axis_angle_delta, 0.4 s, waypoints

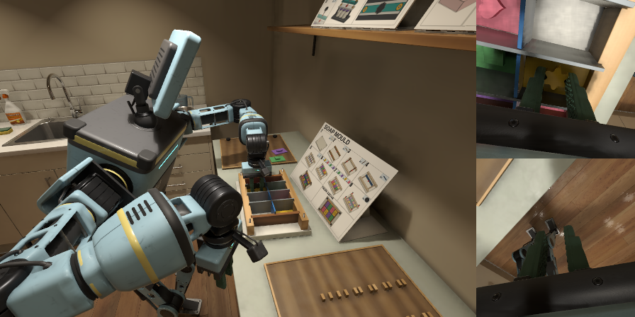R 420 -360 200, 0 0 -100, -24 -97 0, 22. L 449 120 74, 0 0 -100, -97 -24 0, 26. Base. Camera 519 -677 674, -15 86 -49, 99 15 -4

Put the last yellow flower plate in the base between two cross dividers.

right position: 0.0 0.0 0.0; rotation: 0.26 0.96 -0.08 0.1
left position: 0.0 0.0 -0.9; rotation: 0.61 0.33 0.72 0.2; gripper: 0.0
base: 0.0 0.0 0.0
